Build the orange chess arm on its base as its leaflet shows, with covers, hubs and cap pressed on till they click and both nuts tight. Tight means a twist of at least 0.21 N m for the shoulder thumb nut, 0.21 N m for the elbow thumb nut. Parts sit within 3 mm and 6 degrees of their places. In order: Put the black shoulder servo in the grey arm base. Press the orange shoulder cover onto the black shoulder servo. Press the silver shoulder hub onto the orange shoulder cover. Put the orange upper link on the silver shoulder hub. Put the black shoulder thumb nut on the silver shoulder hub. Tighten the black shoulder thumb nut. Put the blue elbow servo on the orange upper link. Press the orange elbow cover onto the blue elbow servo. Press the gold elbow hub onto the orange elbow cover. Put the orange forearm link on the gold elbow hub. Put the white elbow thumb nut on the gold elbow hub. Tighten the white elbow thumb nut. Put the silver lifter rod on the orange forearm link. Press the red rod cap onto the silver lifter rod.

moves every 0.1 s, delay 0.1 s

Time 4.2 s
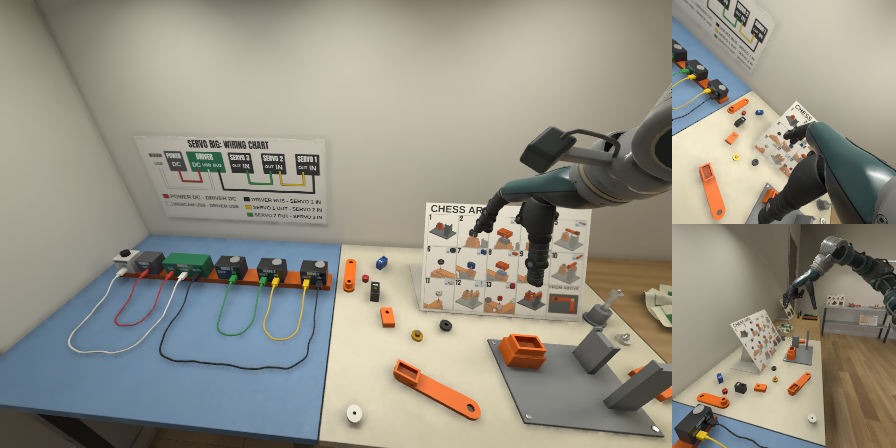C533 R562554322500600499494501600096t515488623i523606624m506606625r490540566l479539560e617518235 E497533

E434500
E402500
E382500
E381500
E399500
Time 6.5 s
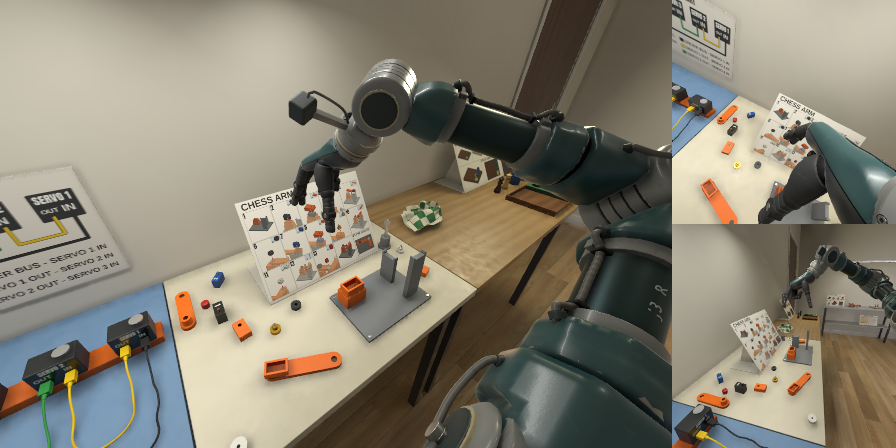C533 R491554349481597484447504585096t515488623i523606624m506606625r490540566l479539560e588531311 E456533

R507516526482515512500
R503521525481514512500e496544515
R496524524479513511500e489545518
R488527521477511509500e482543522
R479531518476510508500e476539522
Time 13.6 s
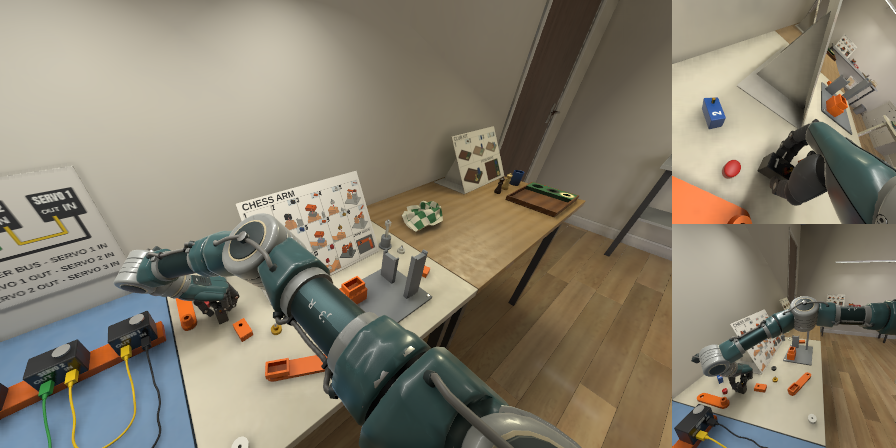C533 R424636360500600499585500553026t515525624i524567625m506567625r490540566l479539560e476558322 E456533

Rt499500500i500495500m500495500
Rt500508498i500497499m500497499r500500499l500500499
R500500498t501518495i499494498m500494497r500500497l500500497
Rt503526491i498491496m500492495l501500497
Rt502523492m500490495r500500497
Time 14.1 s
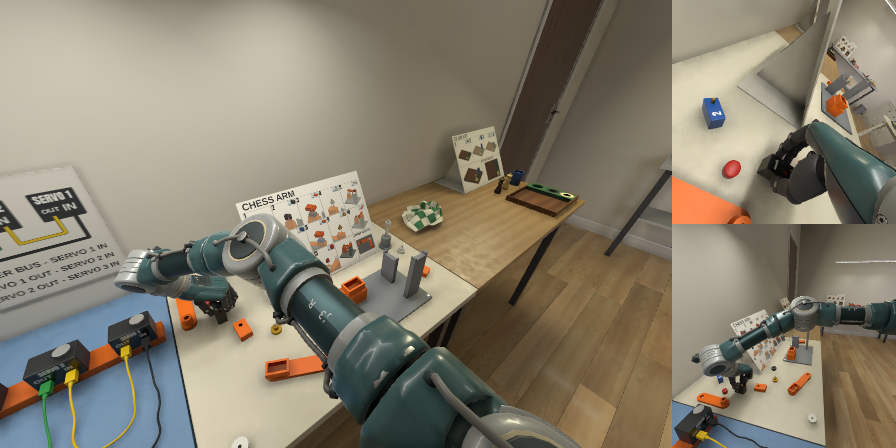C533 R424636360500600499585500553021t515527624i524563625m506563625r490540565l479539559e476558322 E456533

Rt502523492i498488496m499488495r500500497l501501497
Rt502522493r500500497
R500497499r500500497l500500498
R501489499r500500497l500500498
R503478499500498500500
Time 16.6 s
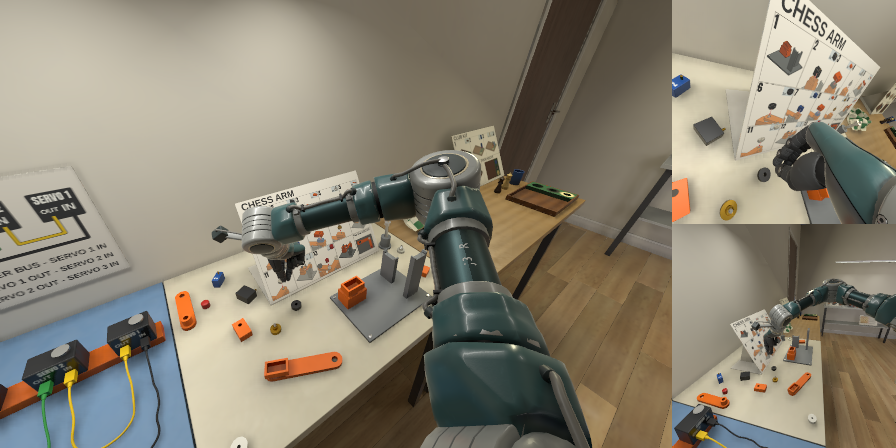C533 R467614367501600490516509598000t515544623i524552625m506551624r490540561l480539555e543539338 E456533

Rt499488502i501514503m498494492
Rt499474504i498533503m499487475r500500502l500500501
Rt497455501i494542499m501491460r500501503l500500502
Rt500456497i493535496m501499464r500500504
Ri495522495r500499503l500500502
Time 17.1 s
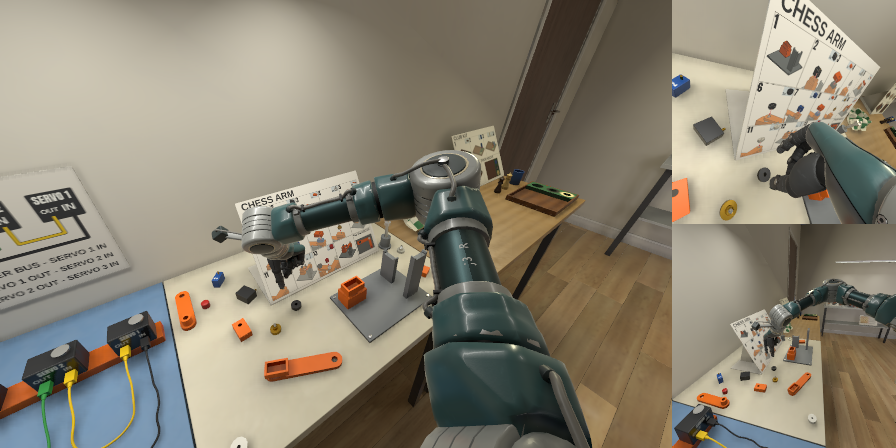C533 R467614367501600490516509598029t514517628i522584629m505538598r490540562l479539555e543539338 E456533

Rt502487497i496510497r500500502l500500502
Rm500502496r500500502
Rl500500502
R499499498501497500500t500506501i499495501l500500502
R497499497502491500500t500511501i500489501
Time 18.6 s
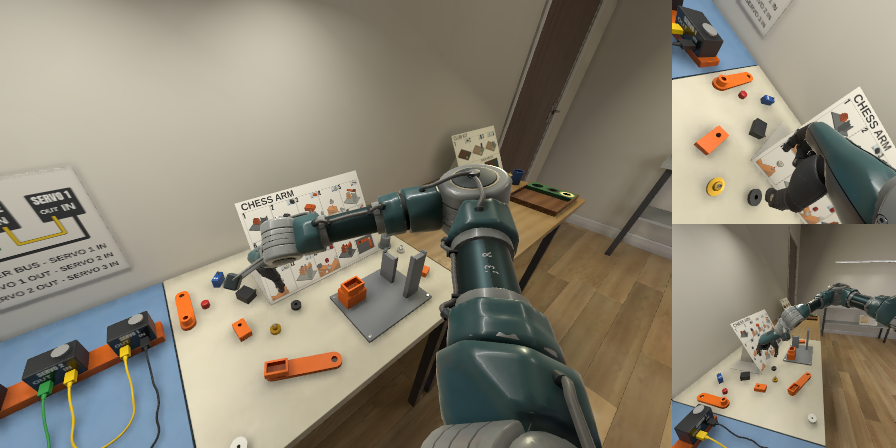C533 R460612363511598518423497563039t515509625i515584625m506544574r490541566l479539559e554544336 E456533

R460516512502489497500
R451520504501496499500
R456525504
R469532517
R483532526
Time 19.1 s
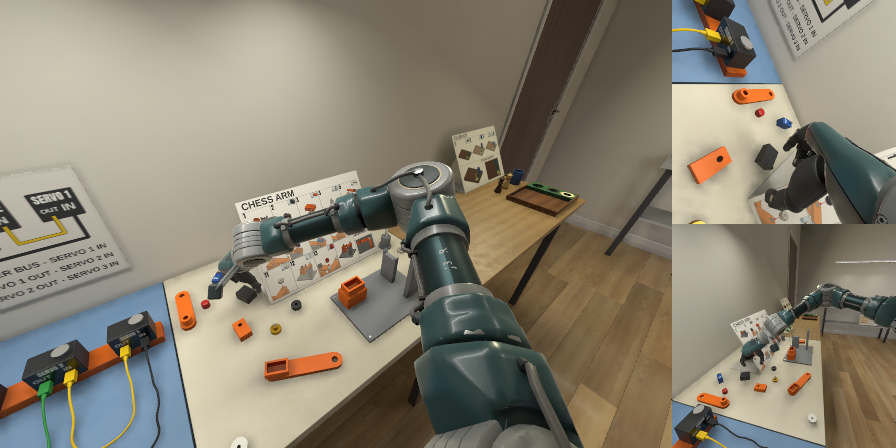C533 R439622368513596524411501546040t515509625i515585625m506544574r490541566l479539559e530547341 E456533

R491525522
R495513512
R498505503e493501500
Re496499500
hold
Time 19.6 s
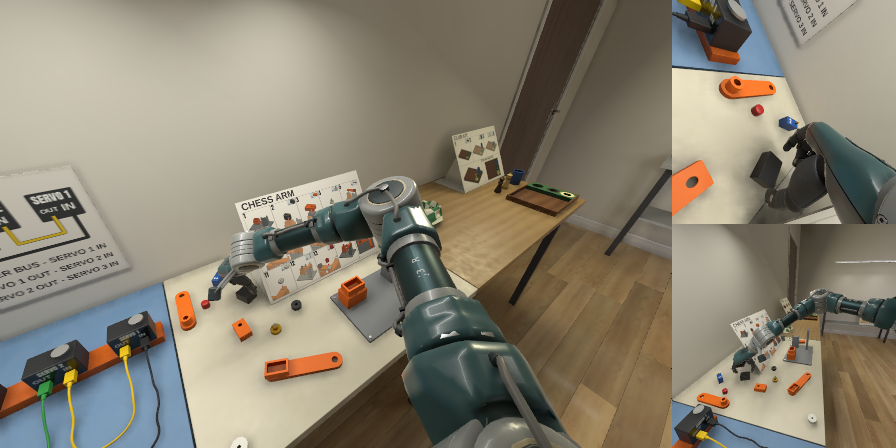C533 R435632376513596523411501546040t515509625i515585625m506544574r490541566l479539559e525551341 E456533

R501499499
hold
hold
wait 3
R499499499
hold
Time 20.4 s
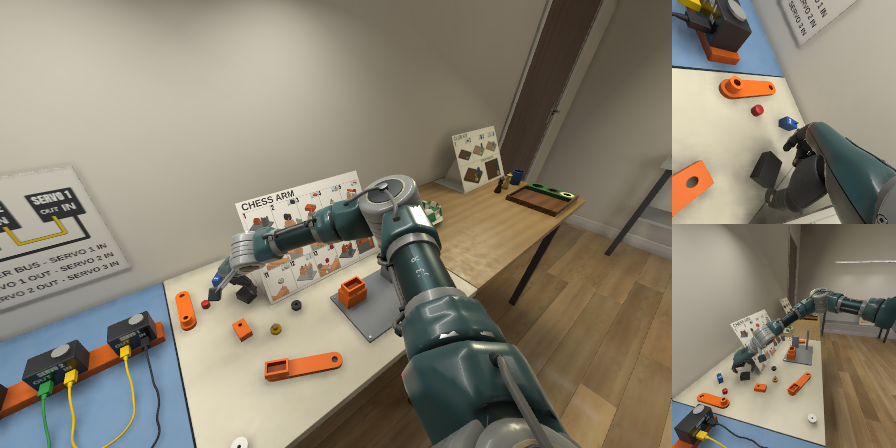C533 R435632376513596524411500546040t515509625i515585625m506544574r490541566l479539559e525550341 E456533

hold
hold
R500506499t500502500i500497500
R501511499t500504500i500495500
R501513499i500496500
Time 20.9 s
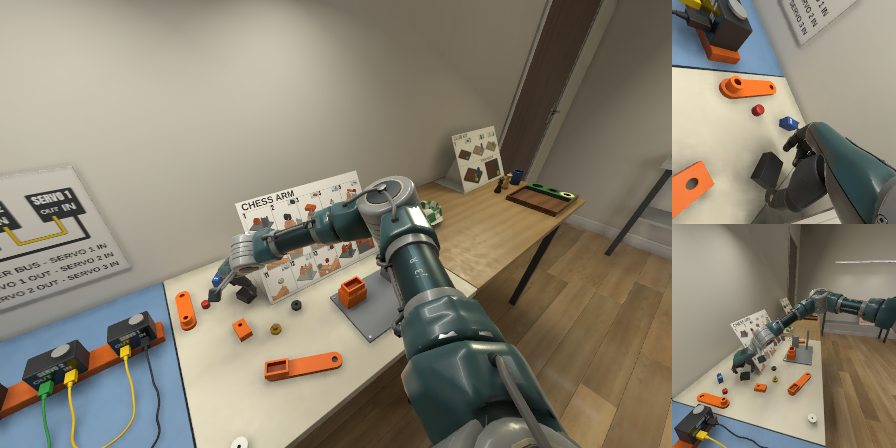C533 R435633376513596524411500546039t515510625i515583625m506544574r490541566l479539559e524551341 E456533

R500511499i500497500
R500511499t501510499i501490499m500500498r500500498l500500499
R500510498500500500500t500500499i500499500m501500500r499500500l499500500
R500506498t500499500i500503500l500500501
Rt499496500i499505500m500500501r500500501l500500501
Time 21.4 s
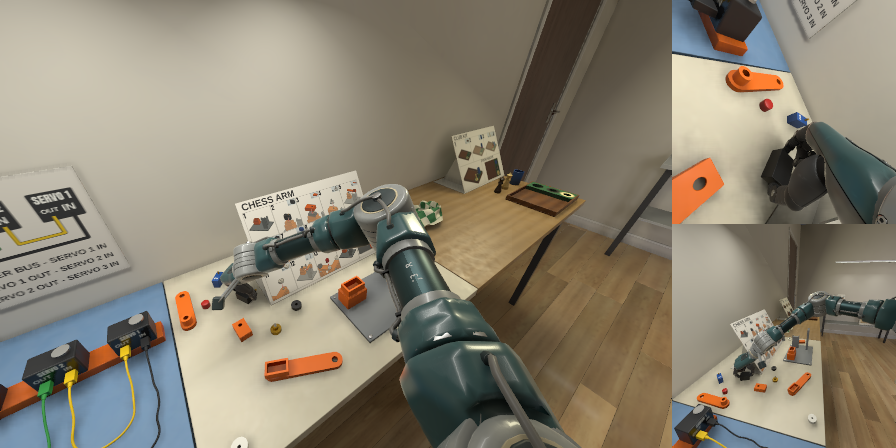C533 R435639376513596523412500547030t515515624i516577625m506544574r490540565l478539559e523555341 E456533

R500499499t500499500
hold
Rt500504500i500497500
Rt500505500i500495500
Rt500505500
Rt500504500i500495500
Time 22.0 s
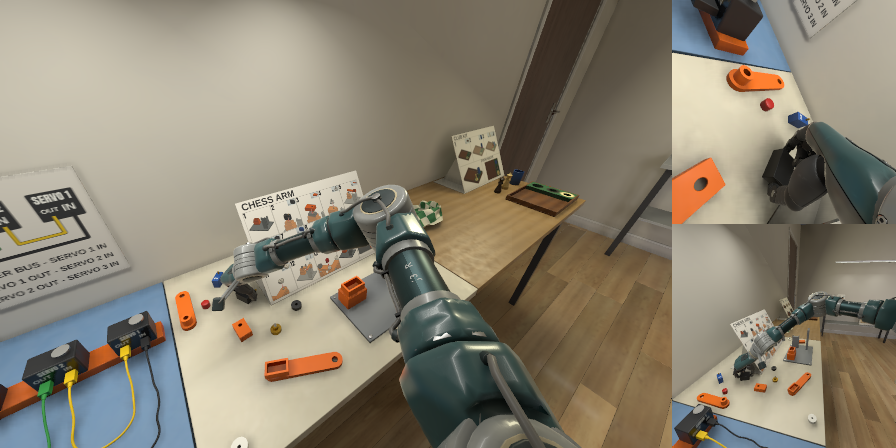C533 R435640377513596523412500547027t515517624i515576625m506544574r490540566l479539560e523555341 E456533

Rt500499500i500499500
Rt500506500i501494500m500500499l500500499
Rt501514498i502487498m500500497r500500497l501500497
Rt501520496i502481496
Rm500500497r500500497l501500497
Rt501521496i502480496m500500497r500500497l501500497
Rm500500497
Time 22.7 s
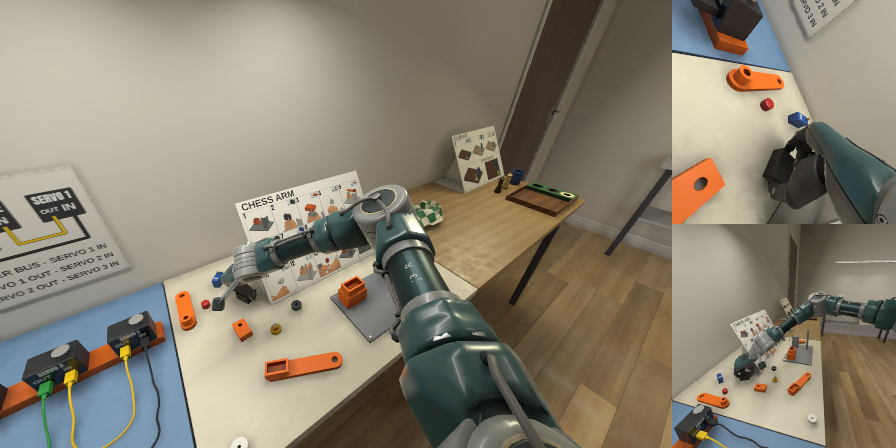C533 R435640377513596523412500547025t515519624i515575625m506544570r490540562l479539556e523555341 E456533

Rm500500497r500500497l500500498
Rm500500497r500500497l500500498
R500498499
R500490498m500500497r499501498l500501498
R502481494
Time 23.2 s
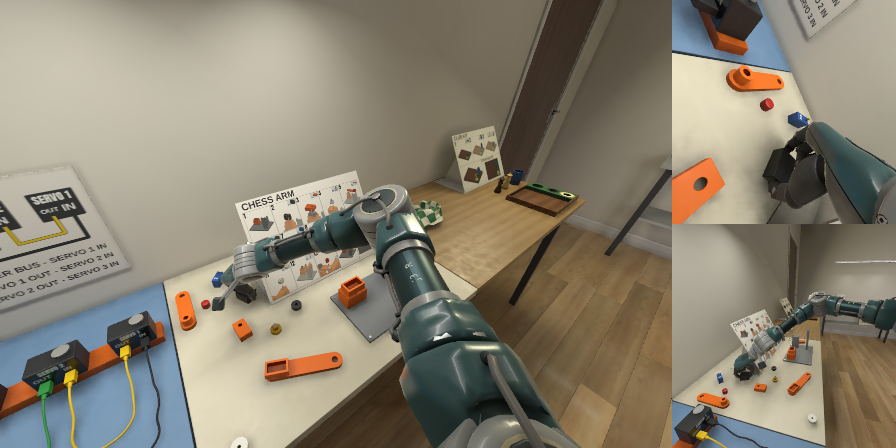C533 R435638376513596523412500547025t515520624i515575625m506544566r490540558l479540553e524554341 E456533

R509477478e514487500
R519479460m500501498r500501499l500501499e526485499
R528482448e533489498
R536486448e540496497
R548491459t502520495r500501499l500501500e549500494
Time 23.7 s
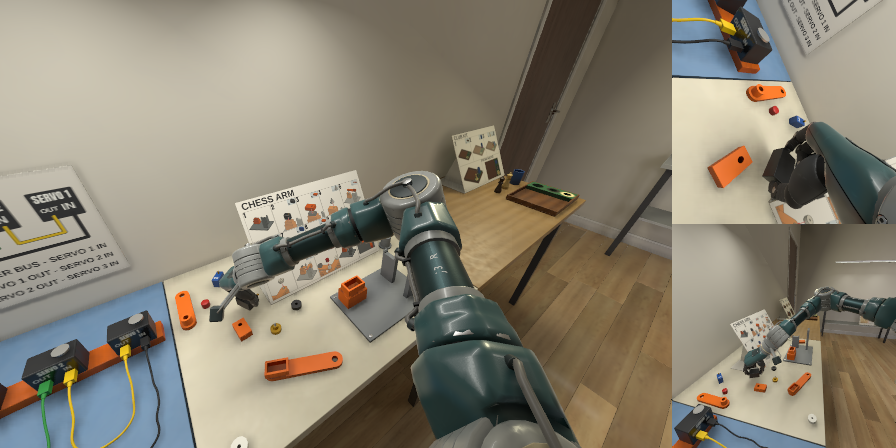C533 R444628360512596524411500546025t515520624i515575625m506545563r490542557l478541551e534549341 E456533

R558497472
R564503483e568516481
R565506491499499499500
R557506496498491499500
R546505496497482500500
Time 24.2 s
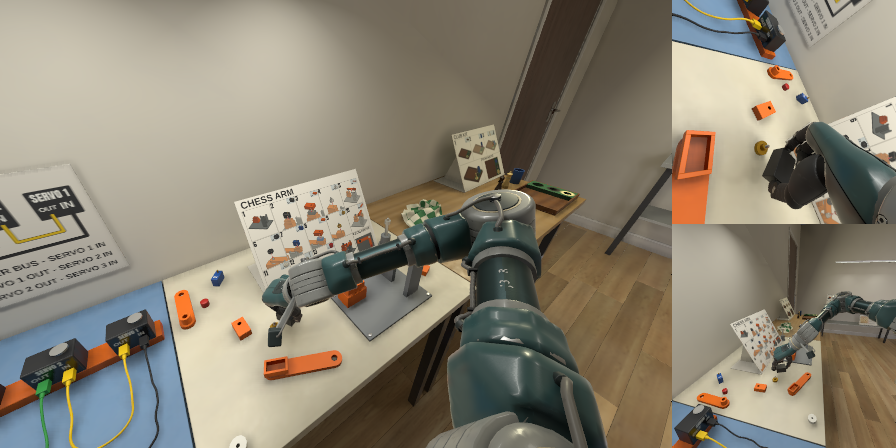C533 R474627350512596524411500545025t515520624i515575625m506545563r490542556l478542551e565553333 E456533

R531507496497476500500
R521506496498473500500e528506478
R515505497499472500500
R515504495500472501500
R516504493501471501500
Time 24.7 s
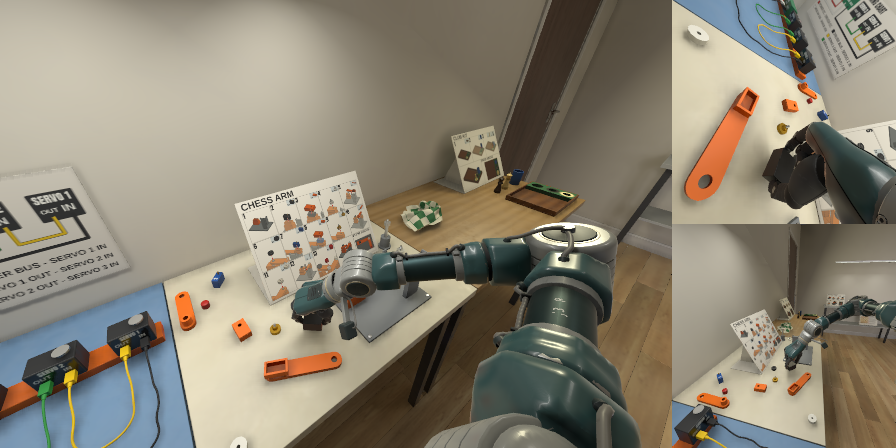C533 R487632348501597523400501501025t515520624i515575625m506545563r490542556l478542551e585559320 E456533

R515504491502470501500
R514505491502468501500
R511507492502472501500
R506509495502480501500
R502508497501489500500
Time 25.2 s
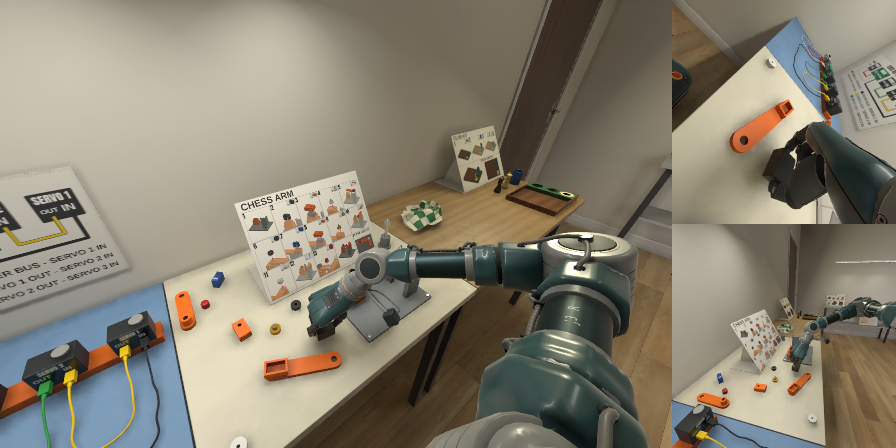C533 R494636345485596523414499449025t515520624i515575625m506545563r490542556l478542551e589560316 E456533

hold
hold
hold
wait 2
R500500499
R500502499
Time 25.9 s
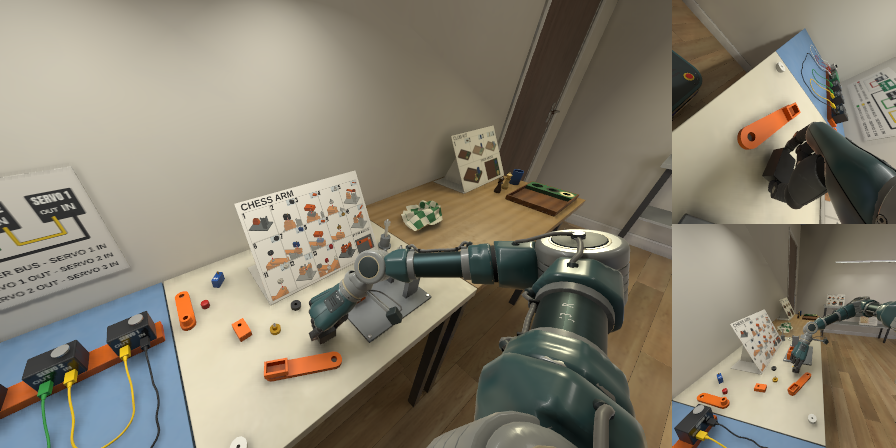C533 R494637345485596522416499446025t515520624i515575625m506545563r490542556l478542551e588560317 E456533

R500504498
R500504498
R500503499
R500503499
R500503498
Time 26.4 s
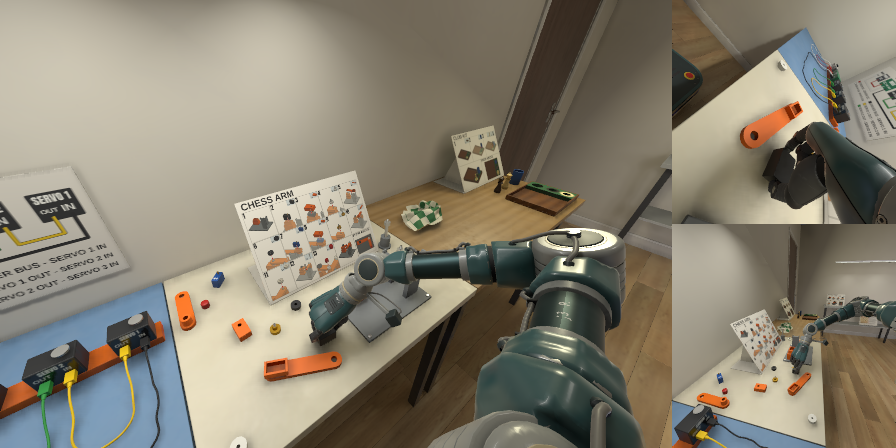C533 R494639345485596522416499446025t515520624i515575625m506545563r490542556l478542551e587560318 E456533

R501503498501500499500
R500499499500500500500
R500499499500500500500
hold
hold
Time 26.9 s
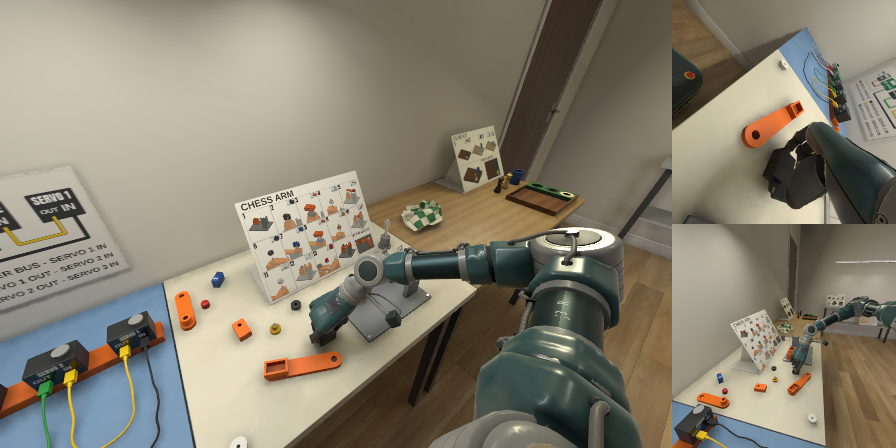C533 R494639345485596522416500446025t515520624i515575625m506545563r490542556l478542551e587560318 E456533

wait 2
Rt501517497i502481496r500501500
Rt500508499i501491499
Rt500499500i500501500r500499500
Rr500499500
Rt500499500i500502500
Rt500498500i500502500
Rt500496500i500503500
Rt500492500i500507500m500499505r500500503l501498502
Rm500498507r500499504l500499503
Ri500503500m500499508r500499507l500498505
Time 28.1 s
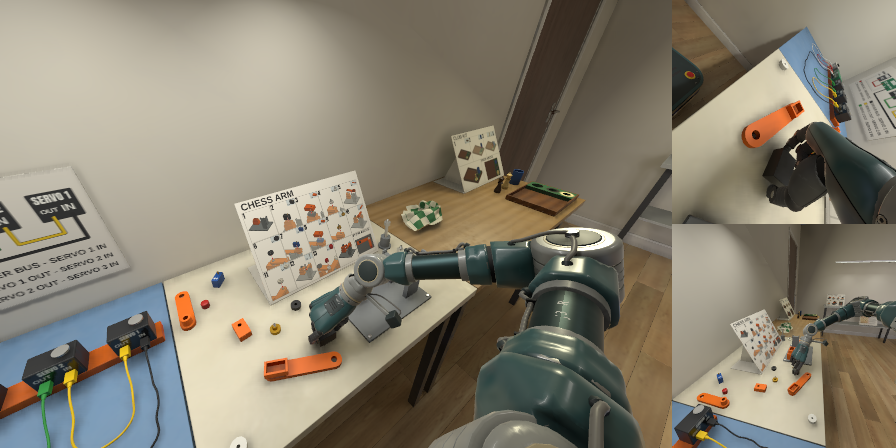C533 R494639345485596523416500446037t515511625i515584626m506543567r490542559l478541553e587560318 E456533

Rm500500506r500499505
Rm500501504r500499505l500500502
R500498498r500500502l501500502
Rm500500501r500500502
R500498499m500500501l500500502
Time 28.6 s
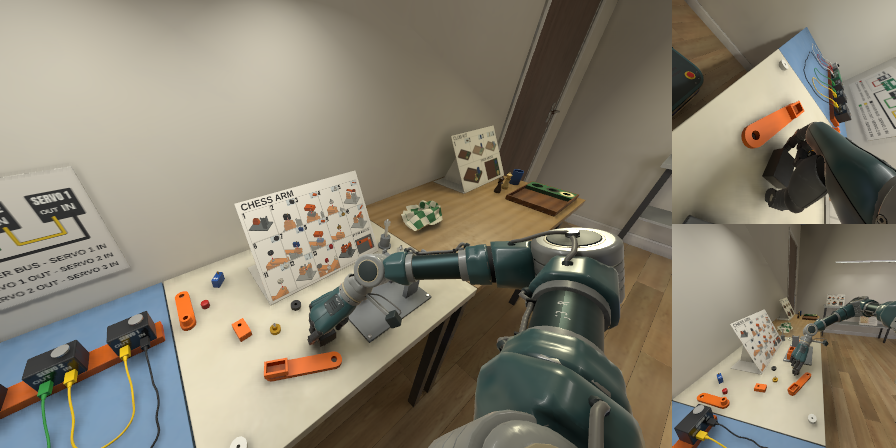C533 R494639345485596523416500446040t515509624i515584626m506544573r490540565l479540557e587560318 E456533

R499497500495500497500
R498496502489500493500l500500501
R497495503484500490500
R497494503483500489500
R497494502483500489500
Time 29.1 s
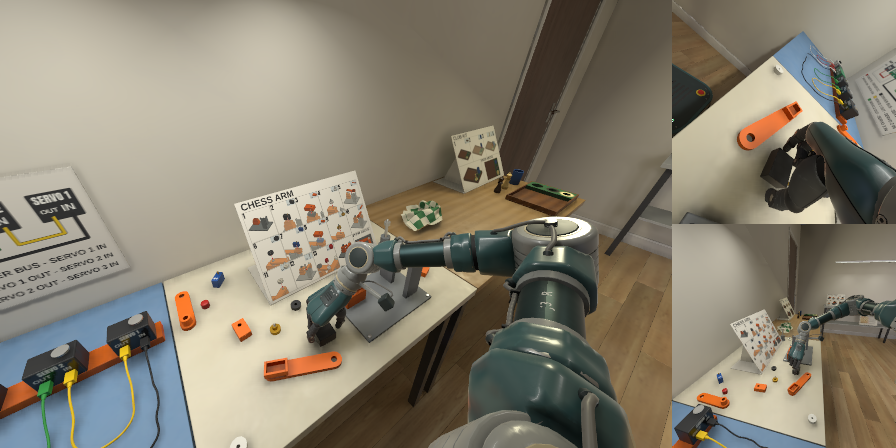C533 R494638345495600506416499446040t515509624i515584626m506544574r490540566l478540559e582558322 E456533

R498495501483500489500
R499497501483500489500
R498498502483500489500e471502517
R498499502484500489500
R498500502483500489500
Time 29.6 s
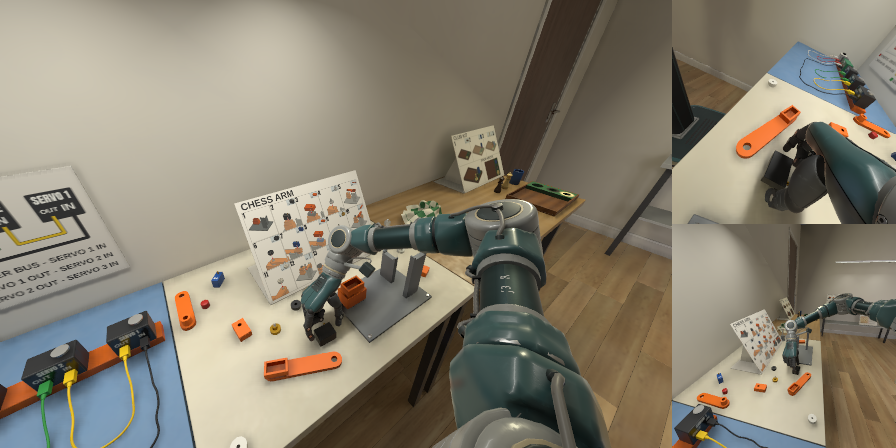C533 R493635345515596475416499446040t515509624i515584626m506544574r490540566l478540559e567556332 E456533

R498501502483500489500
R498501501483500489500
R498502501484500489500e469520509
R498502501484500489500
R499502500488500492500
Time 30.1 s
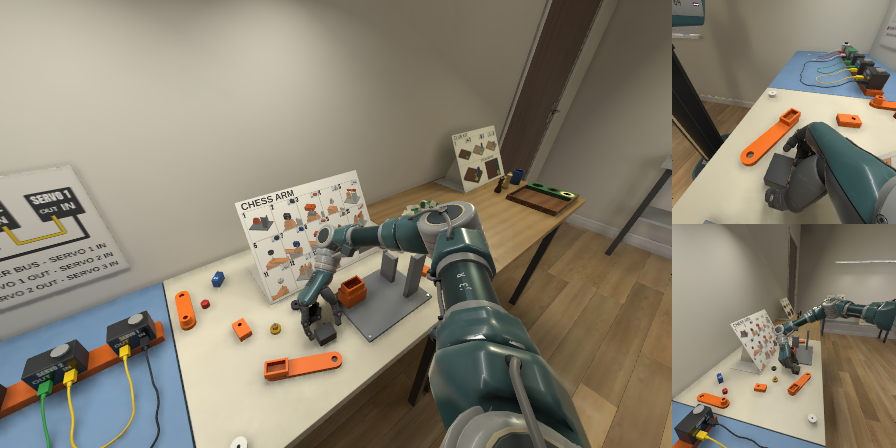C533 R493636346532579448416499446040t515509624i515584626m506544574r490540566l478540559e551561338 E456533

hold
hold
R501499498
hold
hold
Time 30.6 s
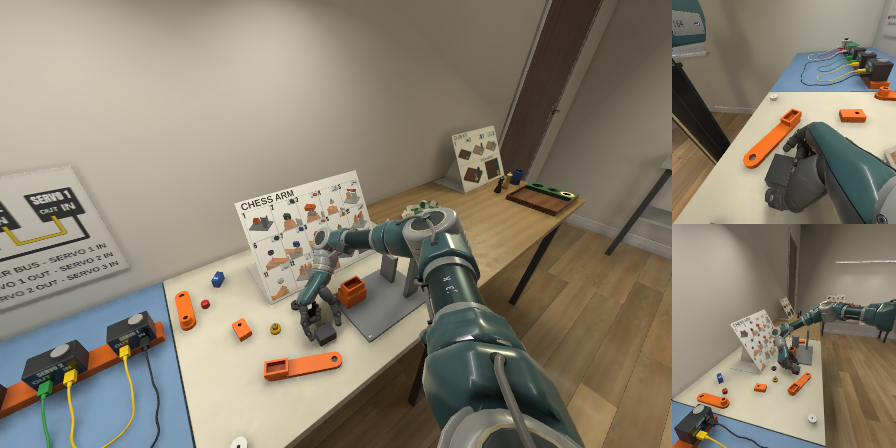C533 R493636346536573442416499446040t515509624i515584626m506544574r490540566l478540559e545565339 E456533

hold
R501500499
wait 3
R500502499t500503500i501497500
R500504499500501500500
R500505498t500510499i501491499m500500498r500500498l500500499
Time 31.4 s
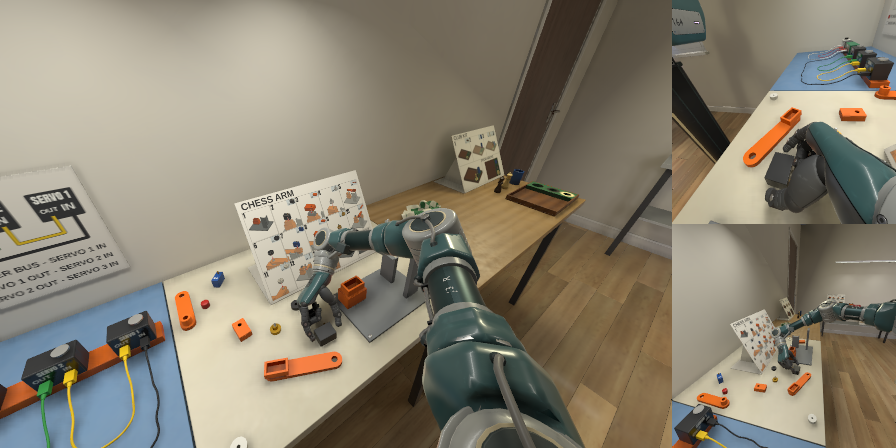C533 R493637346536573442416499447038t515510624i515582626m506544574r490540566l478540559e545565339 E456533

R500505498t500502500i500498500m500499500r499500500l500499501
R500505498t500506500i500493500m500500499r500500499l501500500
R500504499t499497500i499503500m500500501r500500501l501500501
R500502499t500498500
Rt500497500
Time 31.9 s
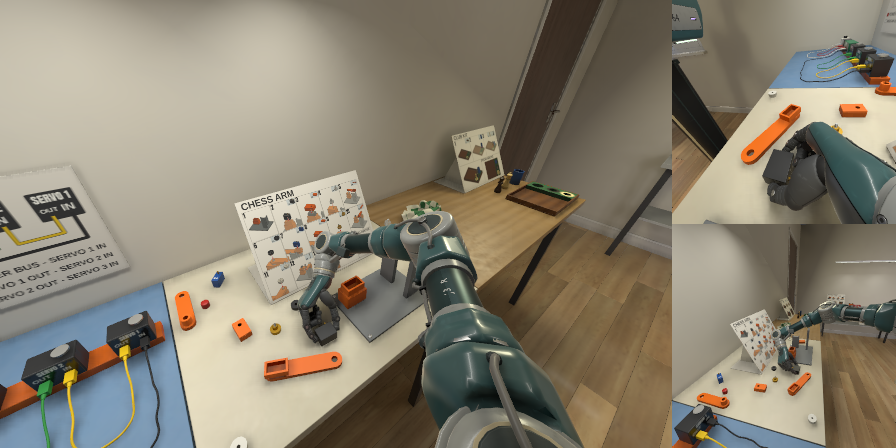C533 R494639346536573441415499447032t515514624i515579625m506543574r490540566l479539560e544567339 E456533

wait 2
Rt500504500i500497500
Rt500506500i500495500
Ri500495500
Rt500504500i500495500
Ri501497500
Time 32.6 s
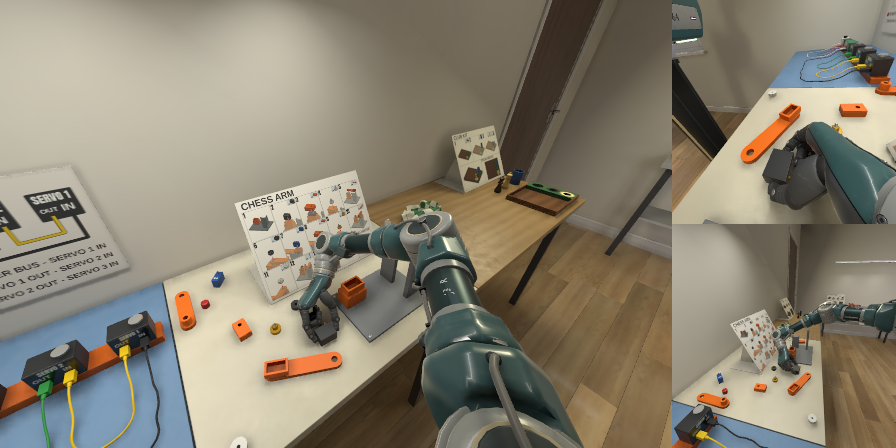C533 R493639346536573442415499447027t515518624i515576625m506543574r490540566l479539560e544567339 E456533

Rt501511498i502489498m500500498r500500498l500500498
Rt501518496i502482496m500500497r500500497
Rt502520496i502481496m500500497r500500497l500500497
Rt502520496i502480496m500500497r500500497
Rm500500497r500500497l501501498
Rm500500497r500500497l501501498
Rm500500497r500500497l500501498
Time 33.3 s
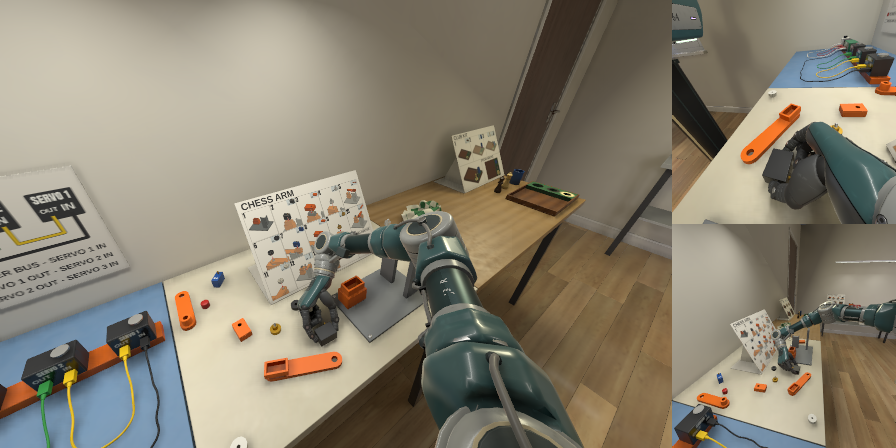C533 R493639346536573442415499447025t515519624i515575625m506544569r490540561l479540556e544567339 E456533

hold
R500498498m500500497r500501497l500500498
R500492498501500501500
R500486498503500503500m500500497l500501498
R501487498512500508500
R502492496521500512500m500501498r499501499l500501499
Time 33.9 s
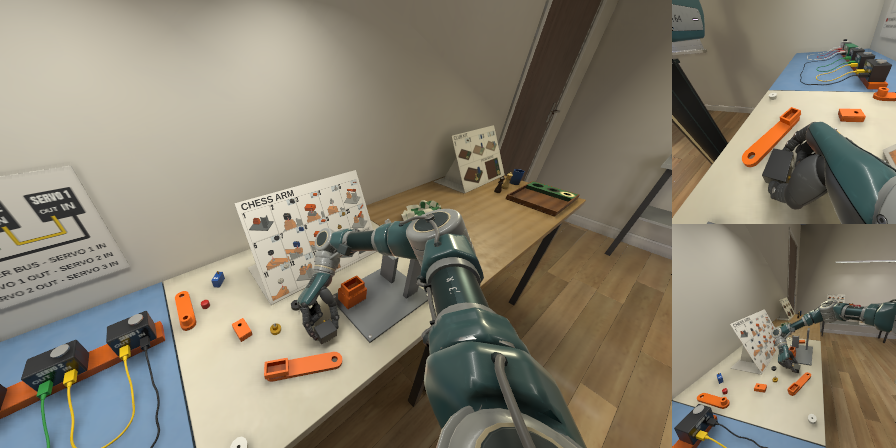C533 R494636346532579447415499447025t515519624i515574625m506544563r490541557l478541552e551564338 E456533

R503495495527500516500
R503496495530500518500
R503496494531500519500r500502499l500500499
R502496494531500520500
R502498494531500520500
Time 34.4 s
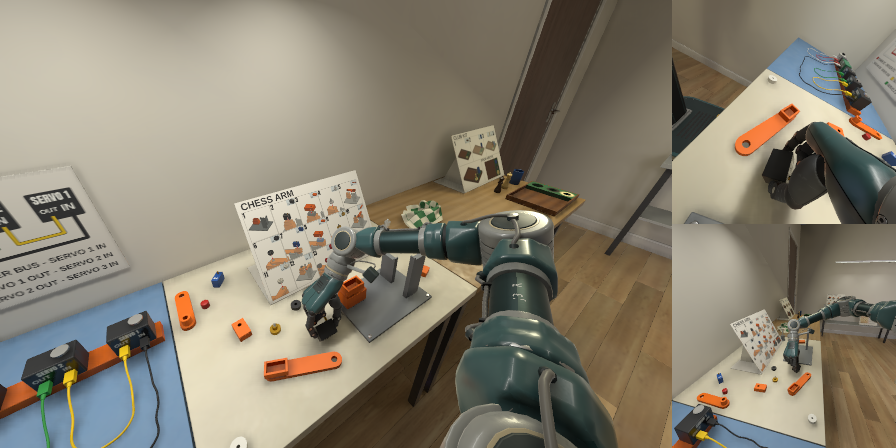C533 R494635346506599491415500447025t515519624i515574625m506545562r490543556l478542551e572560329 E456533

R503499494531500520500
R503499493531500519500
R503500493530500519500
R502501494528499518500
R501501495524500515500
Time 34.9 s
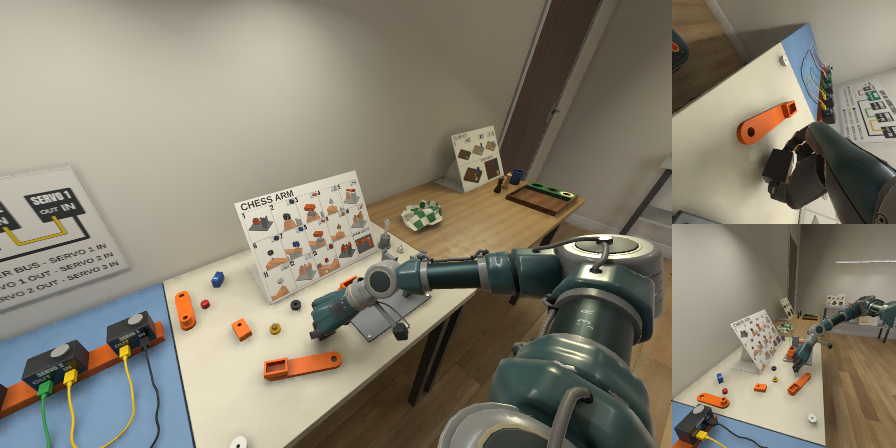C533 R494635346473585544415500447025t516519624i515574625m506545562r490544556l478542551e593559312 E456533

R500503496517500511500
R500504497511500507500e506508490
Re503508494
R498500498
hold
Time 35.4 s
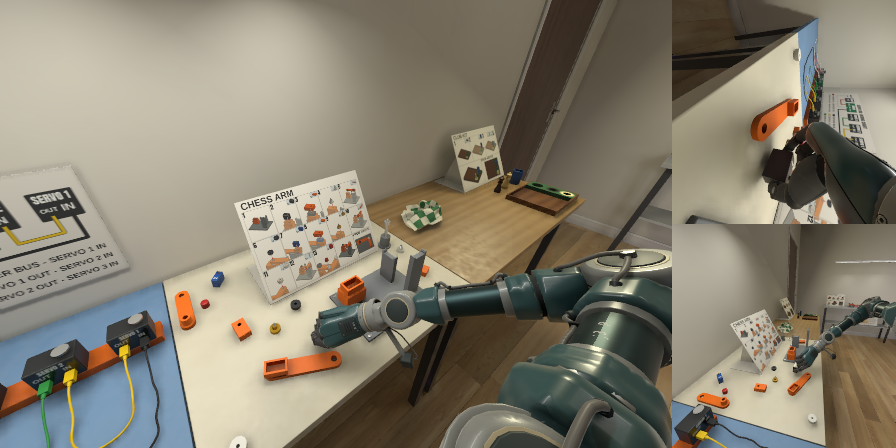C533 R494636346461568562415500447025t516519624i515574625m506545562r490544556l478542551e598560305 E456533

hold
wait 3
R498498498
hold
hold
hold
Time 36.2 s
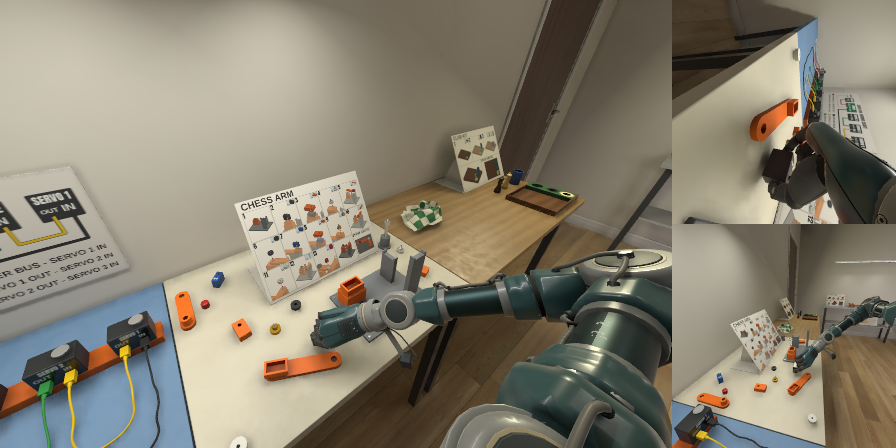C533 R494636346461569561415500447025t516519624i515574625m506545562r490544556l478542551e597560306 E456533

hold
R498501498
R498502498
R499503498
R499502498
R499502498501501500500
R499503498
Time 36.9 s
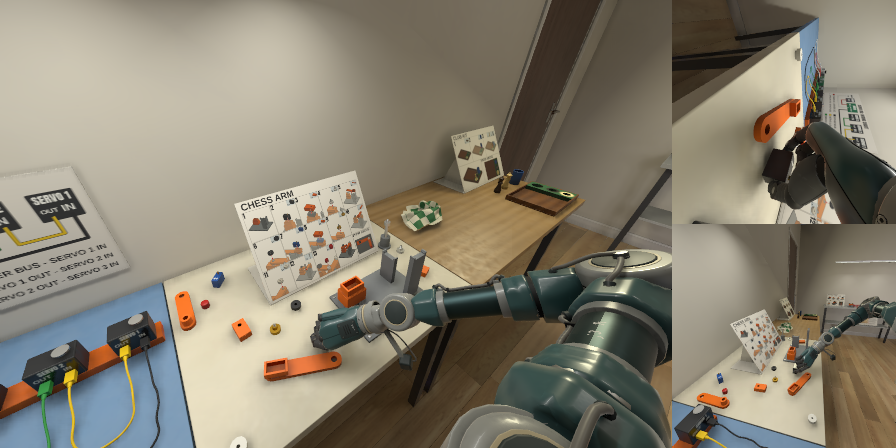C533 R494638346461569562415500447025t516519624i515574625m506545562r490544556l478542551e597560307 E456533

R498503498
R498498498
hold
hold
hold
